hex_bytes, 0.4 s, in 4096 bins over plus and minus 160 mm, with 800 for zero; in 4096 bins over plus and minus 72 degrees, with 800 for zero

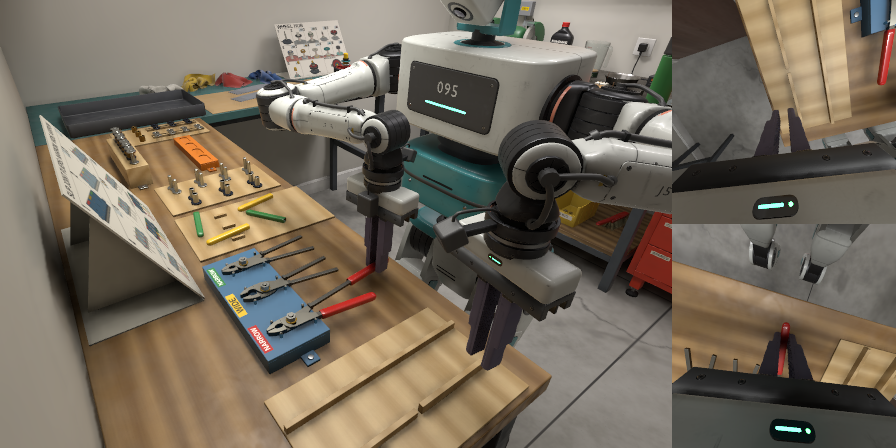R 81 479 635, 0 100 0, 68 0 -73, 14. L 189 408 357, 0 100 0, -47 0 88, 15. Base. Camera 521, 0 53 85, 100 -1 0

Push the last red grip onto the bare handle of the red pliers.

76B7FC8028008037F1FFF800800800800800800E18800800800
